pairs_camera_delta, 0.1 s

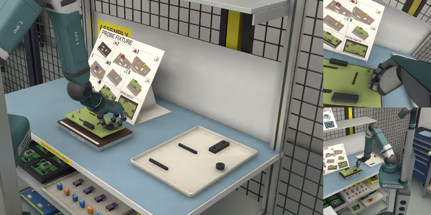R -179 59 1501, -14 71 69, 91 -18 37, 15, tips 18 29 124, 25 54 124, 6 65 125. Base. Camera 1608, 1 -91 -42

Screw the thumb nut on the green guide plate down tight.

position x=+1 y=+1 z=-1 rotation rx=-0.1 ry=+0.3 rz=+0.5 grip=+10 thumb thumb_x=-1 thumb_y=-5 thumb_z=-1 index index_x=+0 index_y=+9 index_z=+0 middle middle_x=+0 middle_y=+7 middle_z=+0
